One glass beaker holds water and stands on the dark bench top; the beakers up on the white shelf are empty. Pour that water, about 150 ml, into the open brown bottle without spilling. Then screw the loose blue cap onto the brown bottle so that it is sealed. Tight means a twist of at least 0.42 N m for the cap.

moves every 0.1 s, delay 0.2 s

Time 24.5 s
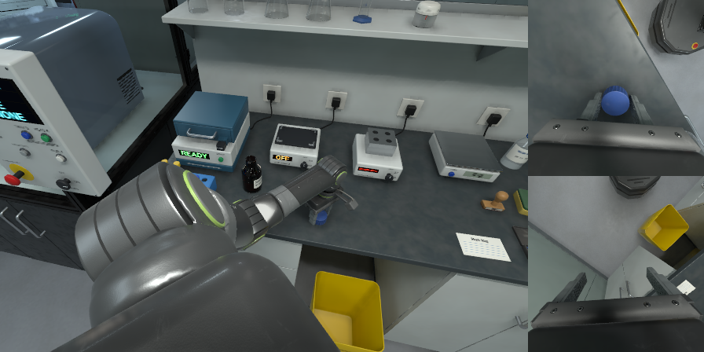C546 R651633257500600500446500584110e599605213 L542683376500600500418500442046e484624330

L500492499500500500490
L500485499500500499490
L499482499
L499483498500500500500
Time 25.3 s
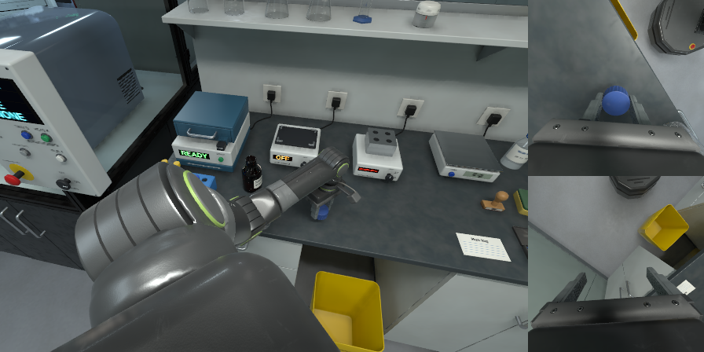C546 R651633257500600500446500584110e599605213 L542675376500600500418500442045e482623332

hold
hold
L496495501500498500500
L490490503500495500500
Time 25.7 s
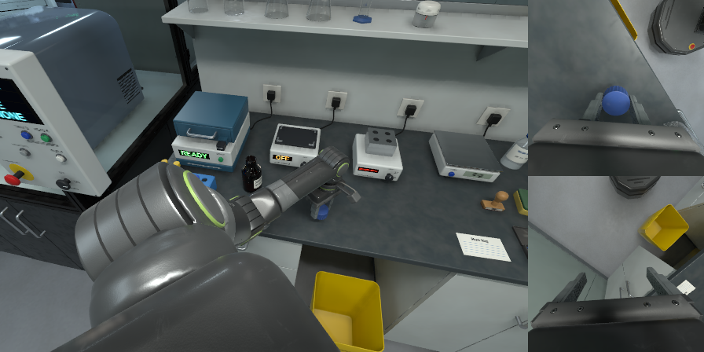C546 R651633257500600500446500584110e599605213 L542675376500600500418500442045e482623332

L481480507500490500500
L472471512500485500500
L466465516499482500500
L463463518499480500500
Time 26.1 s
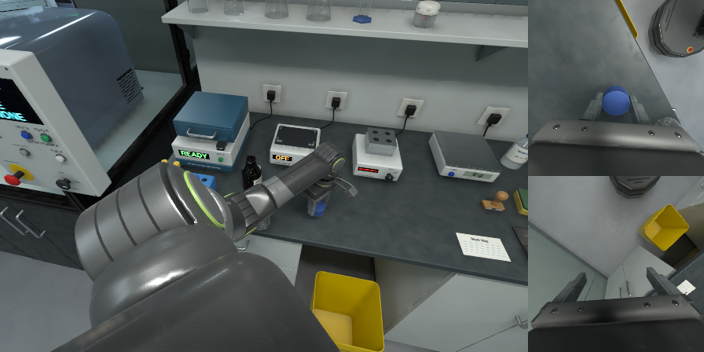C546 R651633257500600500446500584110e599605213 L537671378500600500423500436045e477622334

L463462519499478500500
L461464519499477500500
L460466519500476500500
L458468519500474500500
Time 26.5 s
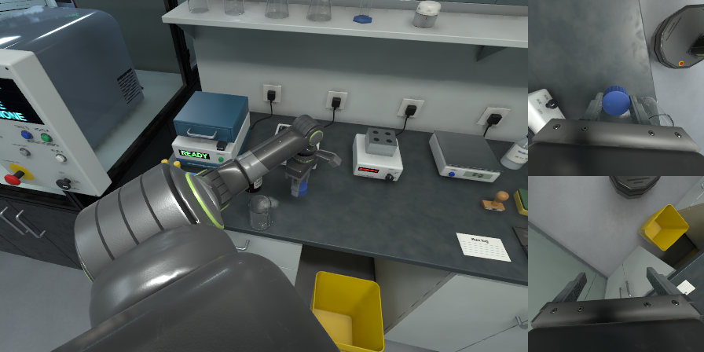C546 R651633257500600500446500584110e599605213 L522656386500600499446499416045e462612344

L455474519500471500500
L454481520500469501500
L454490519500468501500
L455499518501467500500
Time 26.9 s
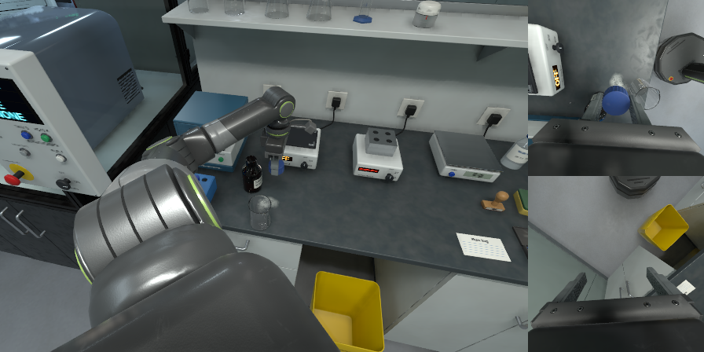C546 R651633257500600500446500584110e599605212 L504642395501600499484499401045e444595352

L459507515501468500500
L466510512501472501500
L477509507501480501500
L487505503501488501500
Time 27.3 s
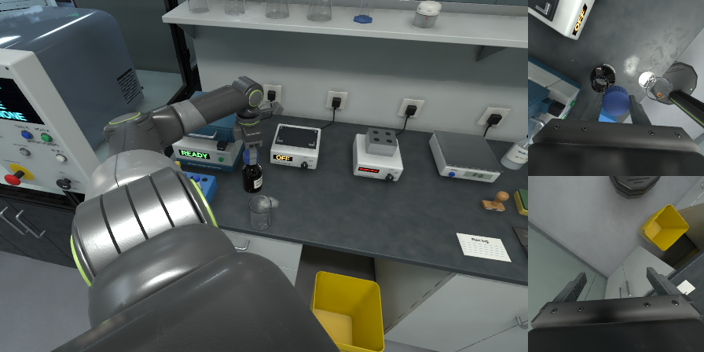C546 R652633257500600500446500584110e599605212 L487641403501600499527499404045e432583352

L494501500
L498499498500499500500
hold
hold
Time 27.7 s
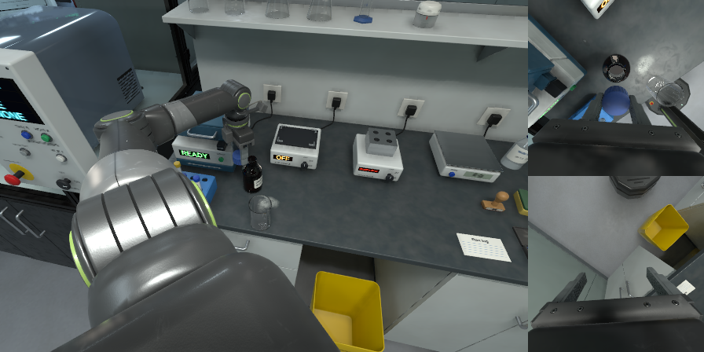C546 R652633257500600500446500584110e600605212 L478645406500600500552500414045e429582351

L505500502501500498500
L511502506502500496500
L516504510504500495500
L518506511504500494500
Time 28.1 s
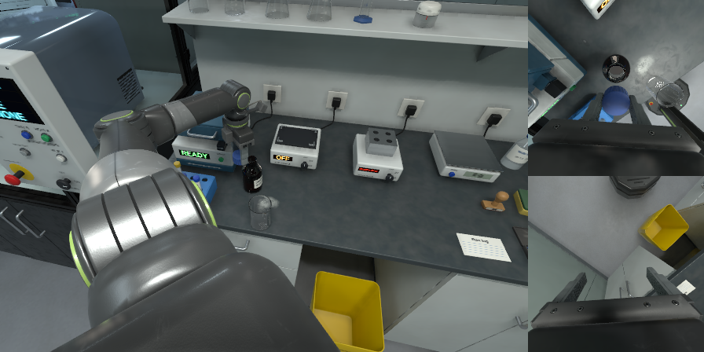C546 R652633257500600500446500584110e600605212 L479645407501600500552500415045e430582352

L513505507503500496500
L504504502502502498500
L500503498502512500500
L499502497502522501500
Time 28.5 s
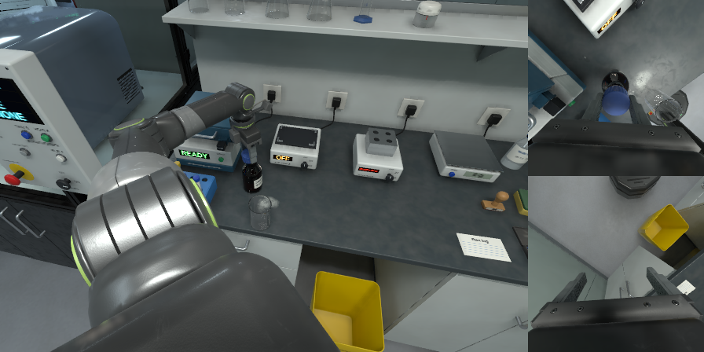C546 R652633257500600500446500584110e599605212 L486648411508600505552500415045e434587352

L500501498503526501500
L501500499503527501500
L501500499502527501500
L501501499502527502500
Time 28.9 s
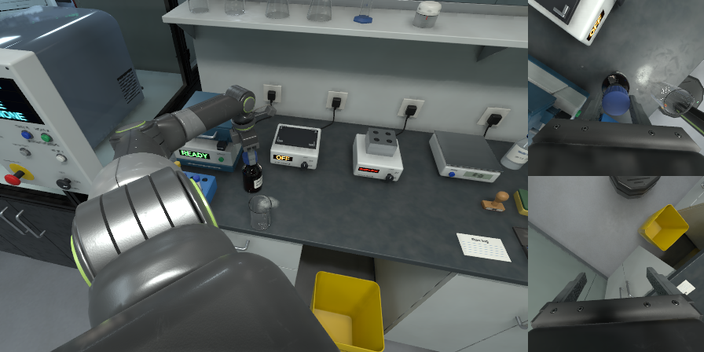C546 R652633257500600500446500584110e599605212 L486649412509599506527503404045e434588352

L501501499501527503500
L501502498499527505500
L499502498498527506500
L498503498498527506500
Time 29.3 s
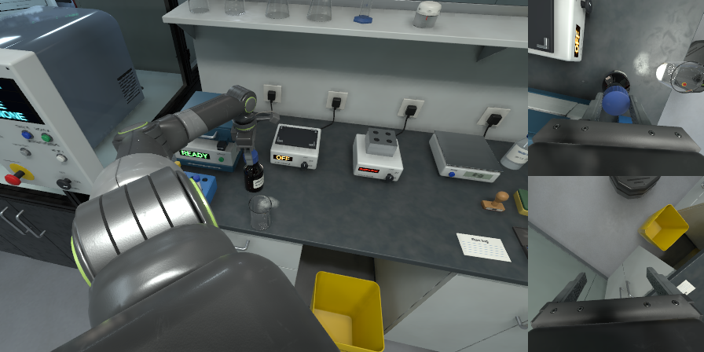C546 R652633257500600500446500584110e600605213 L487649412508600505485506401045e436589352

L497503498499527505500
L496503498499526504500
L497504498499516502500
hold
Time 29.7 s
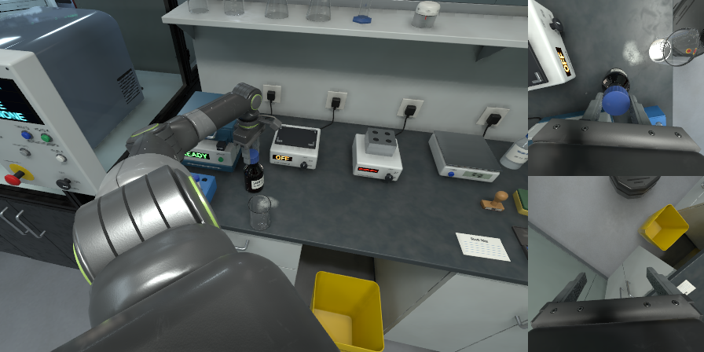C546 R652633257500600500446500584110e599605213 L487649413503600501451502413045e440591354

hold
hold
L497502498
L497499498500499501500
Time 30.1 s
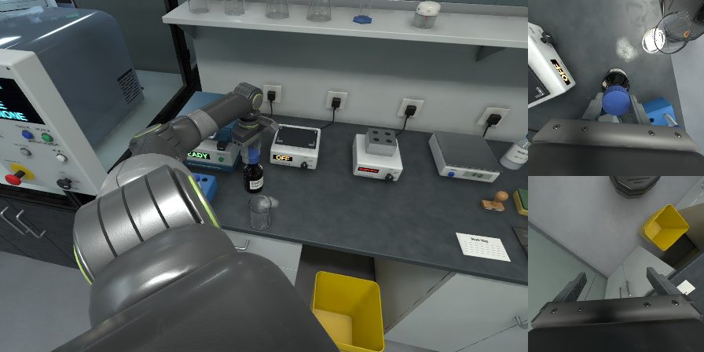C546 R652633257500600500446500584110e599605213 L487649413501600500435501424045e442591354

L497495498500497501500
L497490497500492501500
L495488495500482500500
L493491493500473500500
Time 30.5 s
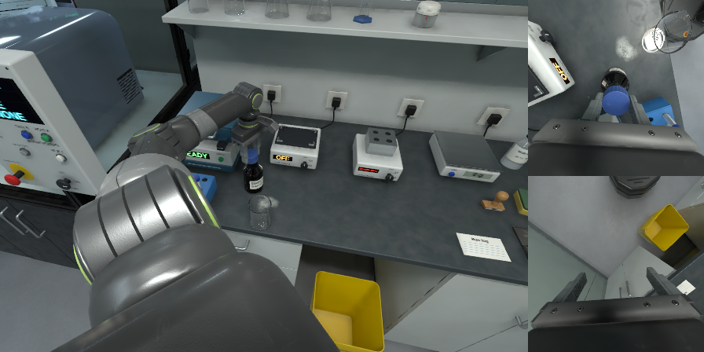C546 R652633257500600500446500584110e599605213 L486649412500600500436500423045e441591353

L492495492500466500500
L490497492500461500500
L490497492500459500500
L490498492500460500500
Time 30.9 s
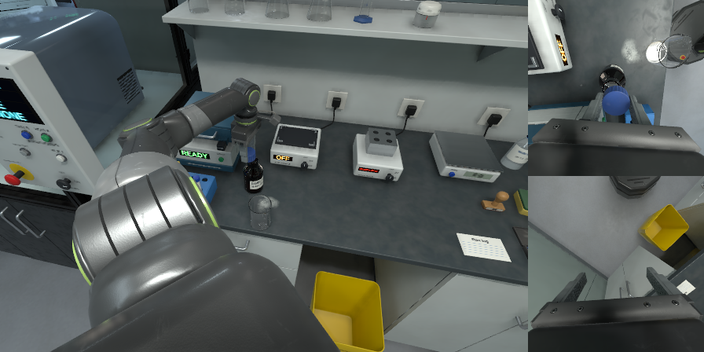C546 R652633257500600500446500584110e599605212 L484646410500600499469499405045e437587353

L491498493500462500500
L492498493500466500500
L494497494501476500500
L496498496500486500500
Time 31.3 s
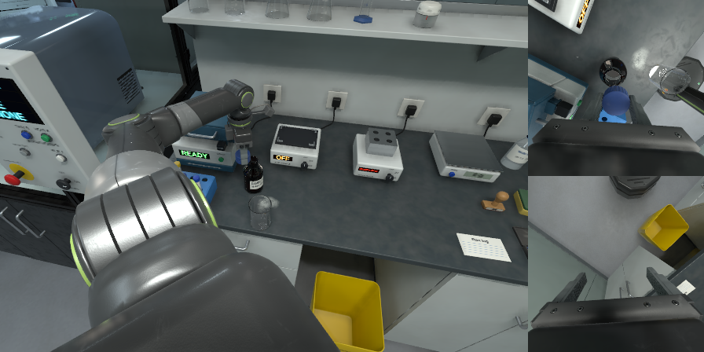C546 R652633257500600500446500584110e599605212 L480645407500600499529499404045e431584352

L498498497500494500500
L499499498500498500500
hold
hold
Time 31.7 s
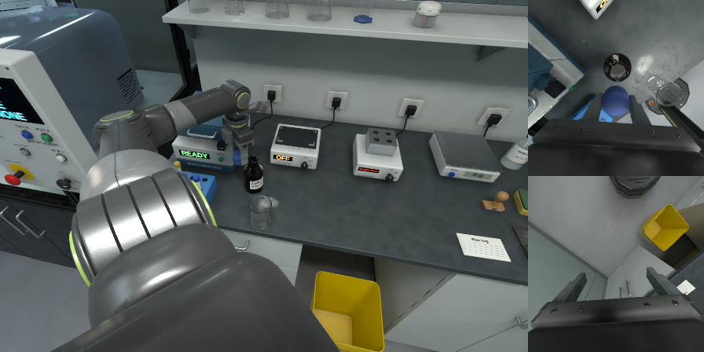C546 R652633257500600500446500584110e600605212 L478645406500600500551500414045e429582352

hold
L503499500501500499500
L507500502502500498500
L512501506503500497500
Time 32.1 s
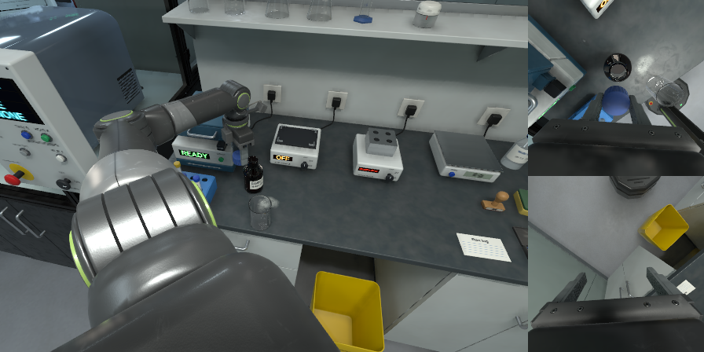C546 R652633257500600500446500584110e599605212 L478645406500600500552499414045e429582351

L516503509503500495500
L515504508503500495500
L512504505503500496500
L506504502
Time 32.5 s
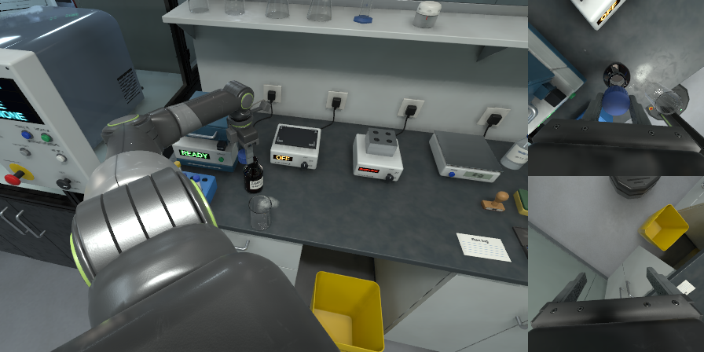C546 R652633257500600500446500584110e599605212 L483646409505600503552500415045e432585352

L501502500501502499500
L499502498501512500500
L499502498502522501500
L500501498503526502500
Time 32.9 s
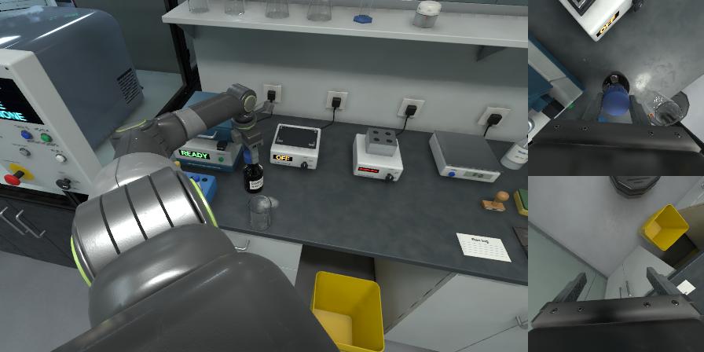C546 R652633257500600500446500584110e599605212 L487648411509599505551500414045e434588352

L501500499503527502500
L501500499502527501500
L501500499502527501500
L500500499501527503500
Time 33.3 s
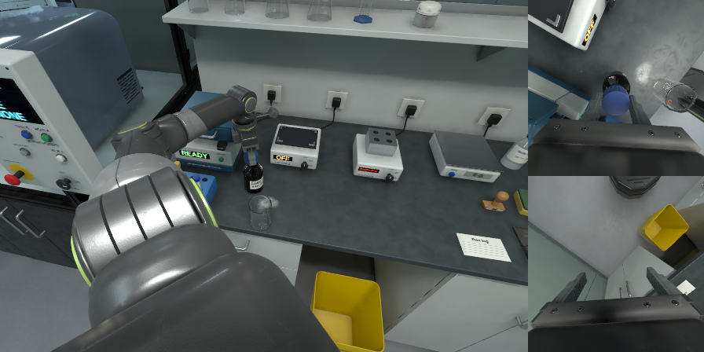C546 R652633257500600500446500584110e599605212 L487649411509599505516504401045e435589352

L500500499500527505500
L500501498499527506500
L500500498499527505500
L499499498499527504500
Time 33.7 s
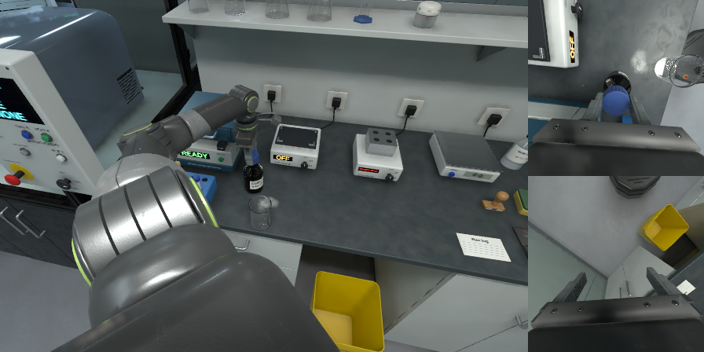C546 R652633257500600500446500584110e599605212 L488650412506600503475505403045e438590352

L499499498499525503500
L499499498499515502500
L500498498500505501500
hold
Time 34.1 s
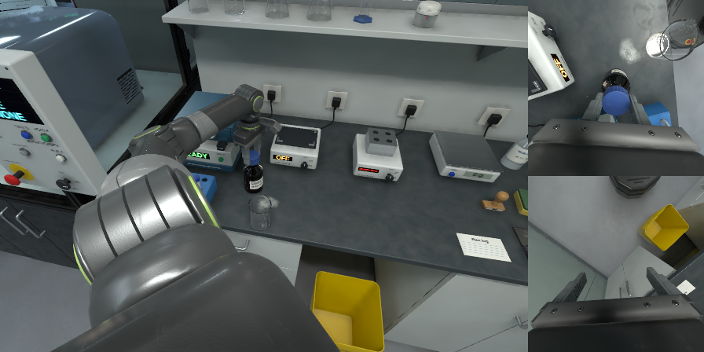C546 R652633257500600500446500584110e599605212 L487650412500600500439500421045e442592353

hold
R497502503502501501500 L499503499
R494506510504503502500 L499508498
R489512523508506505500 L500509498
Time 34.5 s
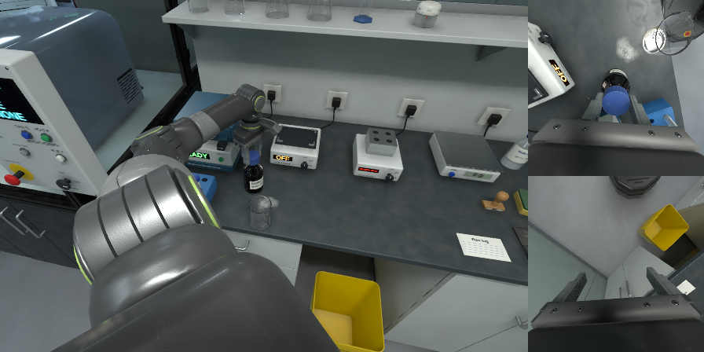C546 R652633257500600500446500584110e599605212 L488650412500600500435500424045e442592353

R483517534512509508500 L499509498500502500500
R478520542515511511500 L499506499500511500500
R475521547515514513500 L499506499500522500500
R472519550515516515500 L499506499500536500500
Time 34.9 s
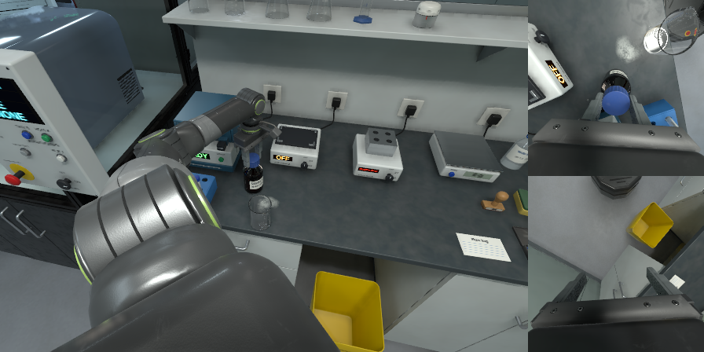C546 R647638267493599512454487588110e597606215 L488653412500600500434500425045e444594353

R471516549515517516500 L499506499500546500500
R470513547513518518500 L499506498500550500500
R470510545512518519500 L499506498500551500500
R472508543511519520500 L499506499500552500500
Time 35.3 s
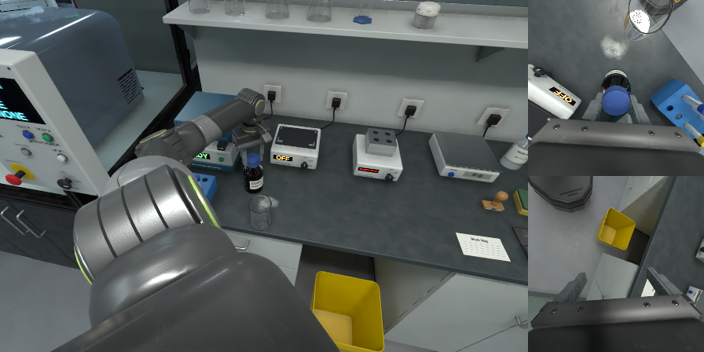C546 R636647288478590536481459589110e593607221 L488653413500600500406500466045e444594354

R473507539510519521500 L499506498500552500500
R475504536508519522500 L499506498500552500500
R476503534507519522500 L499506499499552500500
R478502532506519522500 L500506498499552500500
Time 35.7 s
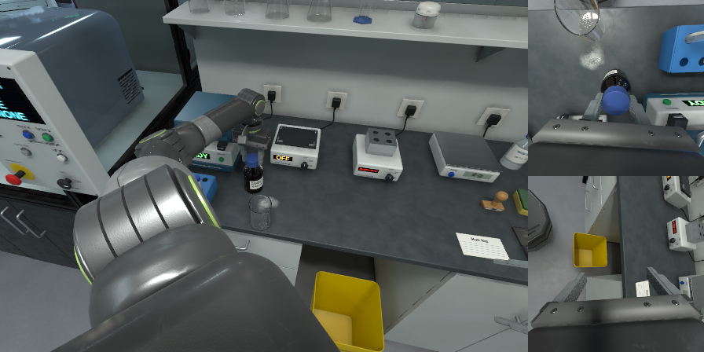C546 R624651308466574558520446582110e589608226 L488653413500600501409499542045e444594353

R480503528504518523500 L500506498500551500500
R482502527503518523500 L499506498500552500500
R483502525502518523500 L499506498500552500500
R484503522502518524500 L499506498500552500500
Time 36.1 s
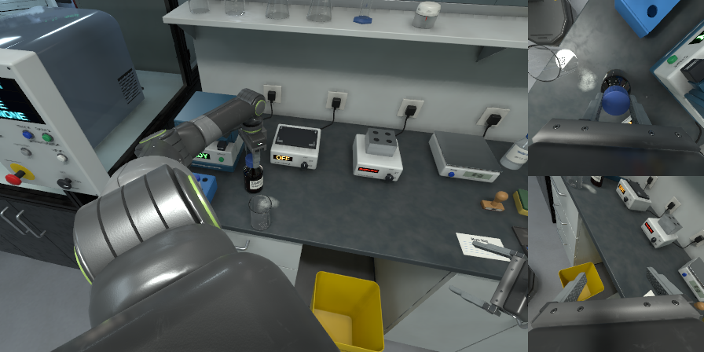C546 R614653322462556574559454566110e585609230 L488654413500600501465499594045e444594353

R486504520501517523500 L500506498499551500500
R488504517500516521500 L500506498500551500500
R490504514500514519500 L499506498500552500500
R493503509500510514500 L499506498500552500500
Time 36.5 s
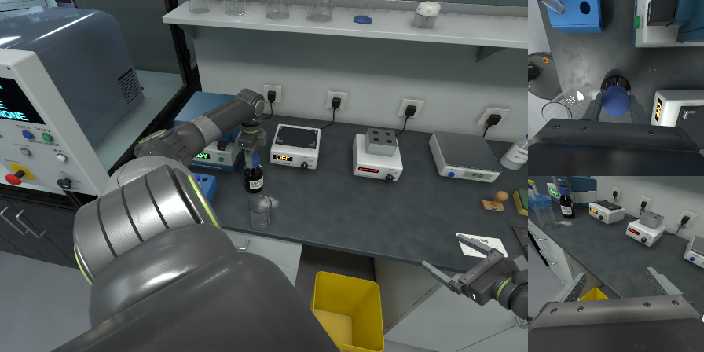C546 R608655332466541585587479545110e580609233 L488654413500600500541500591045e444594353

R496501504500505508500 L500506498500551500500
R498500501500502503500 L500506498500552500500
L500506498500552500500
L499506498500551500500
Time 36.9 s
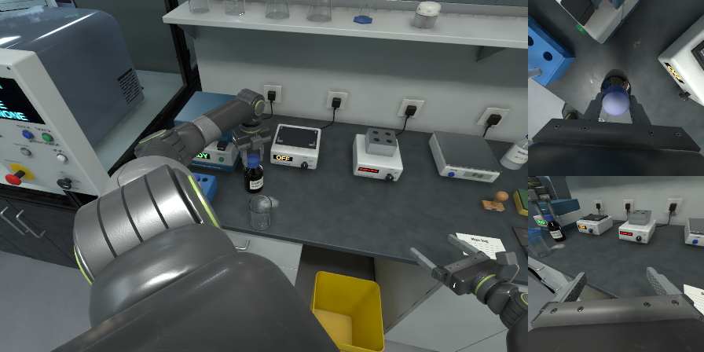C546 R605657337471534589595500531110e578609236 L488654412500600500593500536045e444594353

L499505498500548500500
L499502498500530500500
L499499498500511500500
L499498498
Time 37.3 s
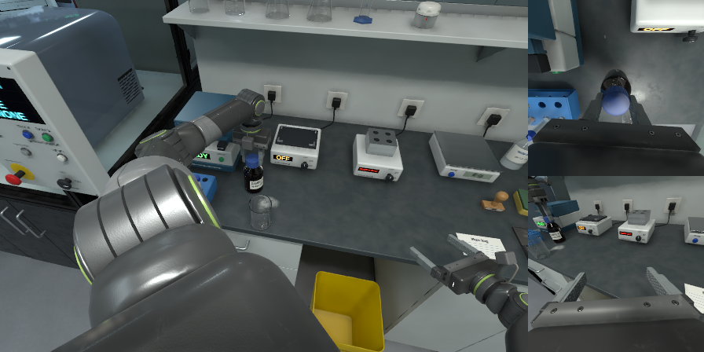C546 R605657337472534590595500530110e578609236 L488654412500600500593500462045e444594353

hold
hold
R498497496
hold
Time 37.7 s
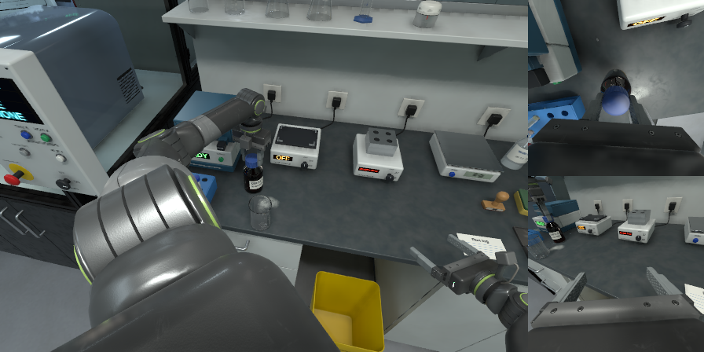C546 R605657337472534589595500530110e578609234 L488654411500600500589500454045e443594352

L500495498
L500489498
L500484498
L499483498
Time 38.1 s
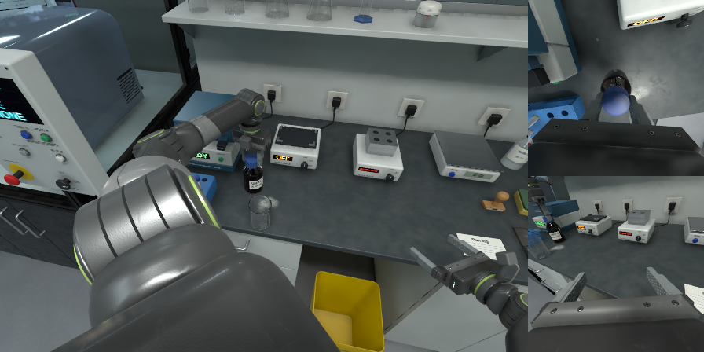C546 R605657337472534589595500530110e577610234 L488654411500600500589500454045e443594352

L499486498
L499490498
hold
L500497498
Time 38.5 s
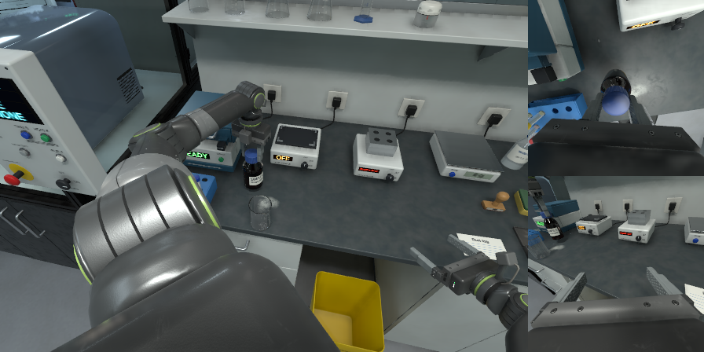C546 R605657337471534590595500530110e577610234 L488648411500600500589500454045e442591353

L500498498
hold
hold
L502497497500496500500
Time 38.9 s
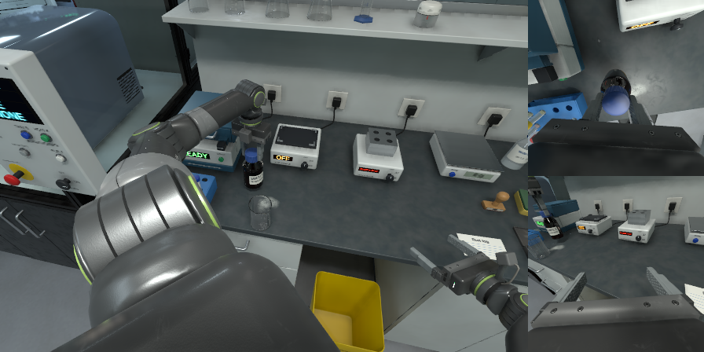C546 R605657337472534590595500530110e577610234 L488647411500600500589500454045e442590353

L507496495500491500500
L516495492499481499500
L524495489499472499500
L530495488499466499500
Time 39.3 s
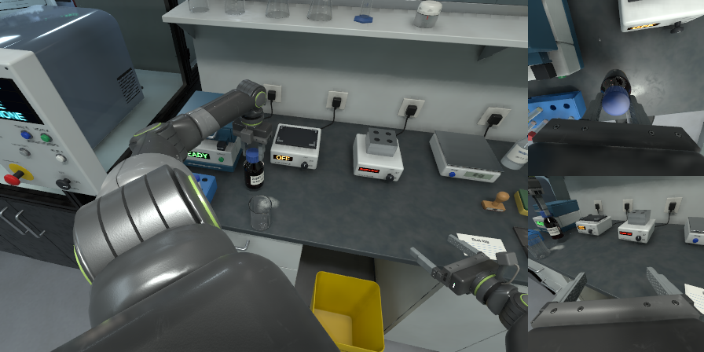C546 R605657337472534590595500530110e577610234 L489647411500600500591500460045e443591353

L534494488498463499500
L536494487498462499500
L537495487498462500500
L539495486497462500500
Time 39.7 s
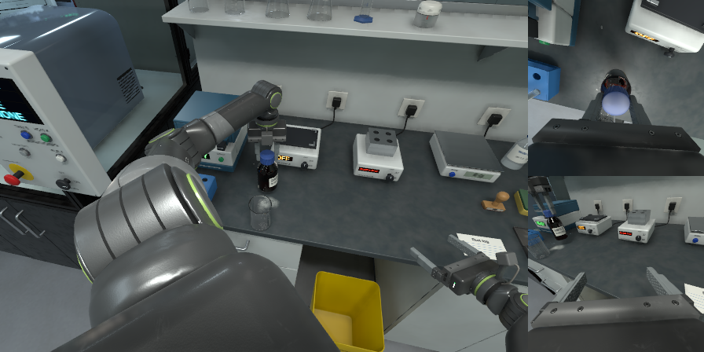C546 R605657337472534590595500530110e577610234 L502646407502600498600498508045e450595354

L540494484497462500500
L541494482498462501500
L542494481498462502500
L543494480497462502500
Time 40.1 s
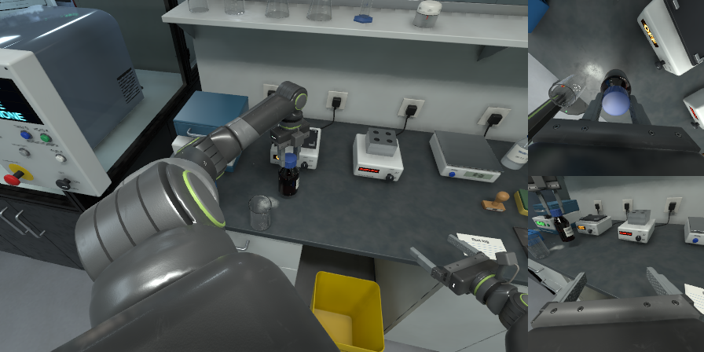C546 R605657337472534590595500530110e577610234 L519645401504600495579500561045e464601353

L545494479497462501500
L545494477498462502500
L545494475498461502500
L545495474498462502500
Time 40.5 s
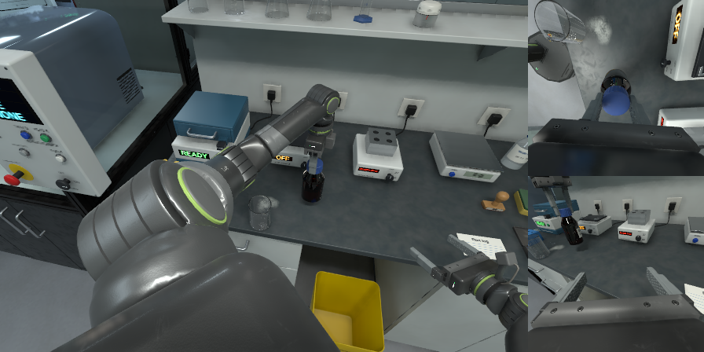C546 R604657337472534590595500530110e577610234 L538643393504600494532505595045e480605350

L545495473498462503500
L545494471499462503500
L545494469500462503500
L544494468500462502500
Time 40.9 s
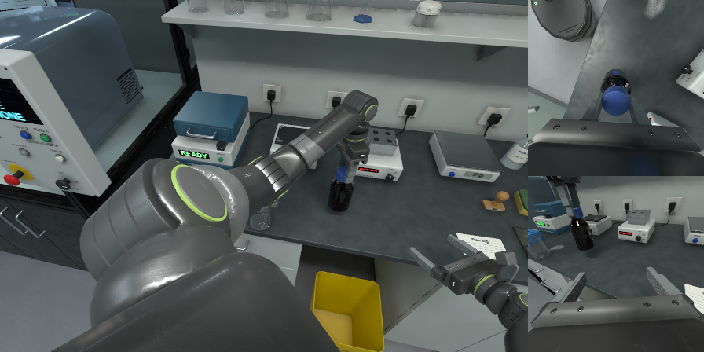C546 R604657337472534590595500530110e576610234 L558642383503600493474507596045e499606344

L542494467500463502500
L541494465501463502500
L540493464502463502500
L537493463502464502500
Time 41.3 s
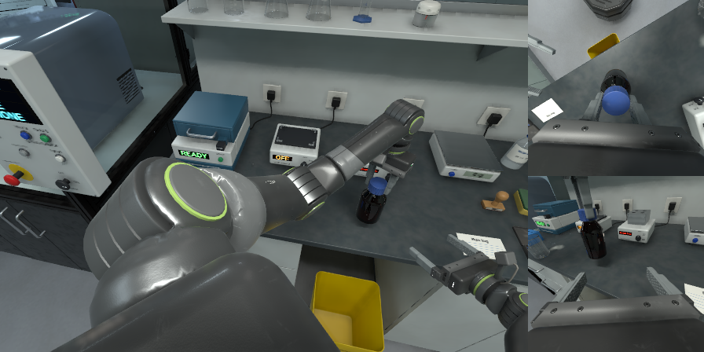C546 R604657337472534590595500530110e576610234 L578641370502600495426505567045e516606335

L534492462502467501500
L528493463502475501500
L521495465501484500500
L514496466500492500500
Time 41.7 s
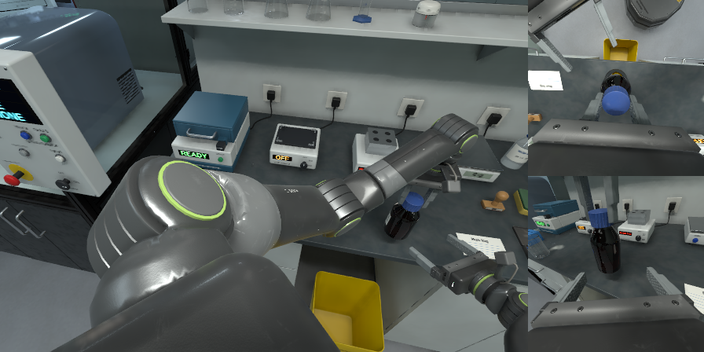C546 R604657337472534590595500530110e576610234 L594639354500600499402501519045e530603323

L510497468
L508497470
L506498473
L504498481
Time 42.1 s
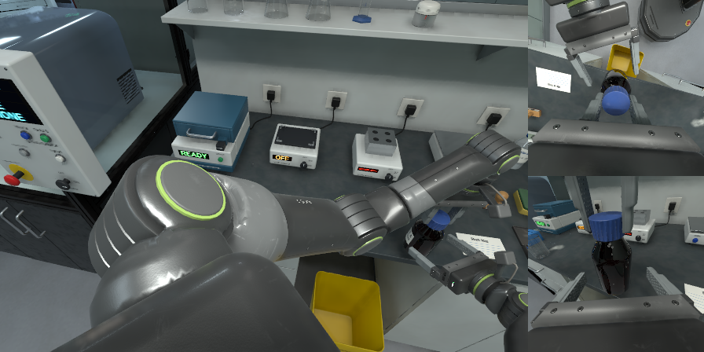C546 R604657337472534590595500530110e576610235 L602638340500600500400500503045e536603314

L502498489500500500500
L500498495
hold
hold
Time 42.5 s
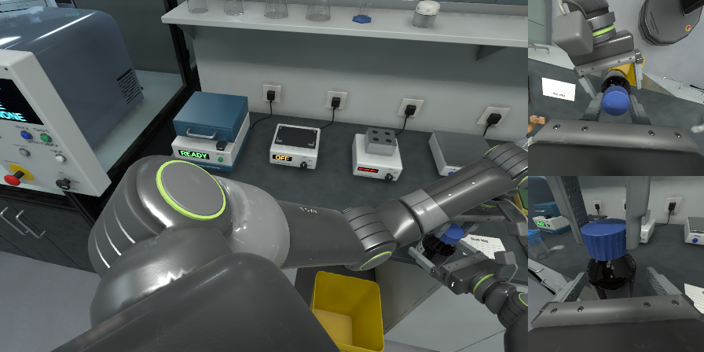C546 R604657337472534590595500530110e576610235 L605638332500600500400500503045e537604309

hold
hold
hold
hold
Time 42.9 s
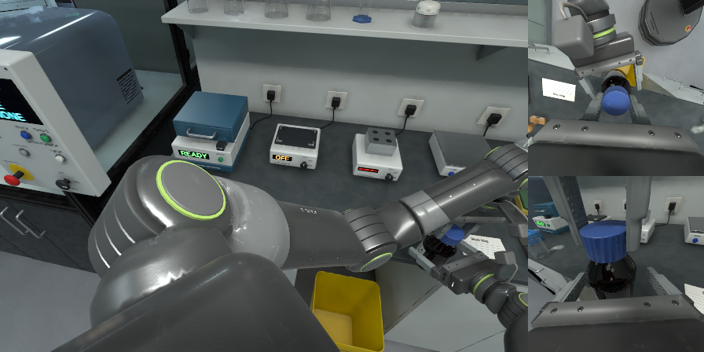C546 R604657337472534590595500530110e576610235 L605638331500600500400500503045e537604308

hold
R497497497500500500460
R497497497500500500460
R497497497500500500460
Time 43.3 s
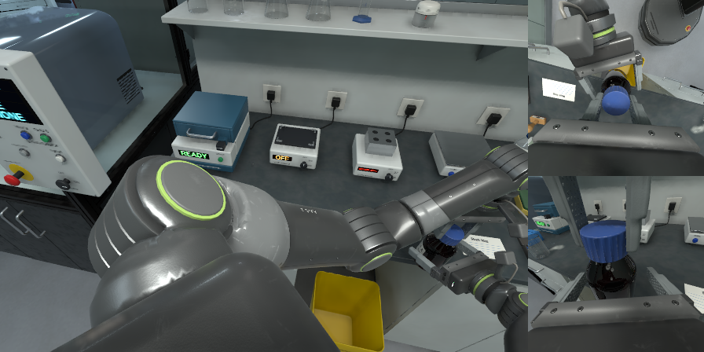C546 R604657337472534590595500530110e576610235 L605638331500600500400500503045e537604308

hold
hold
hold
hold
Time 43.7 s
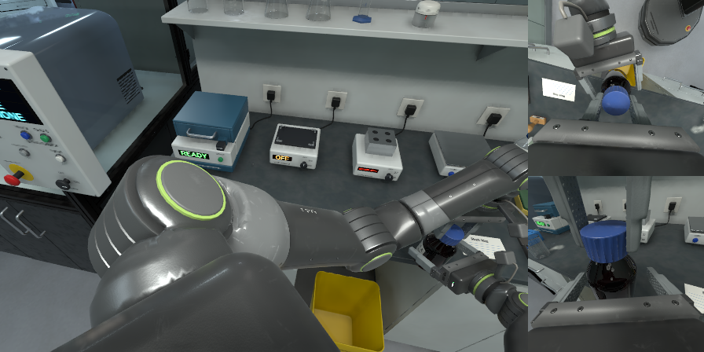C546 R604657337472534589595500530110e576610235 L605638332500600500400500503045e537604308

R498498497500500500460
R498498497500500500460
R498497497500500500460
R499497497500500500460
